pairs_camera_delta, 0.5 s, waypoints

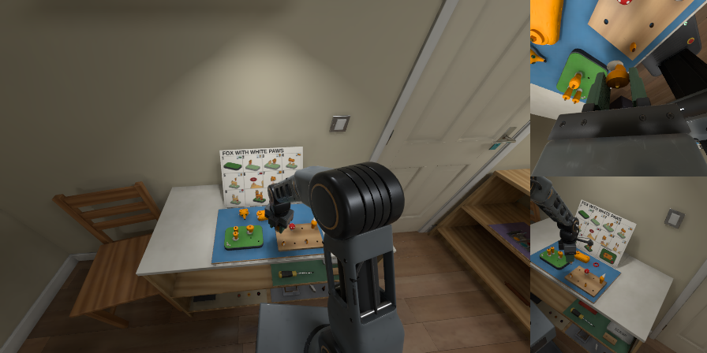R 52 195 718, 1 75 66, 82 38 -44, 32. Base. Camera 761, 0 -75 -66

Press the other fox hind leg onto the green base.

position x=-108 y=+9 z=+10 rotation rx=-0.2 ry=-29.1 rz=-24.8 grip=-32 | base forward=+0 left=+0 turn_left=+0.0
